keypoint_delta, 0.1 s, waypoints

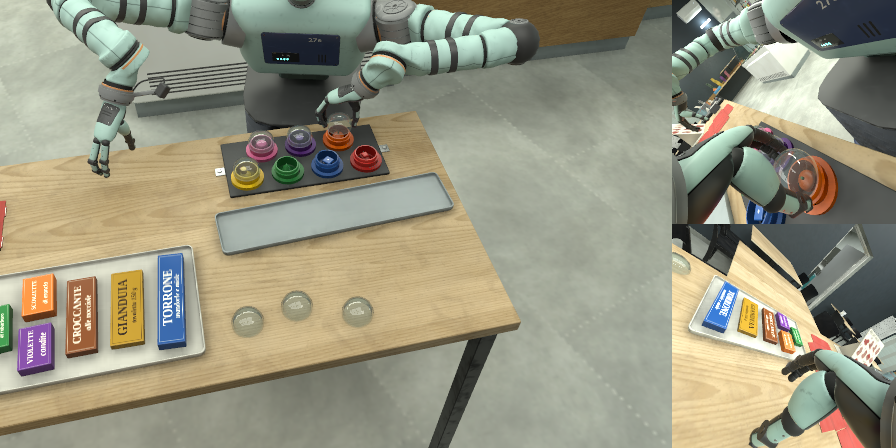R -398 890 923, 0 100 0, -43 0 -90, 72, tips 13 -3 105, 18 81 105, 3 81 105. L 41 956 1130, 1 100 0, 100 -1 -9, 53, tips 13 -6 105, 18 -72 105, 3 -71 105. Base. Camera 1822, 3 76 65, 100 -3 0

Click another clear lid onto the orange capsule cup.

R500500500503500503498500496t500500500i500501500m500500500 L499504500485501502514501500t500488500i500506500m500505499
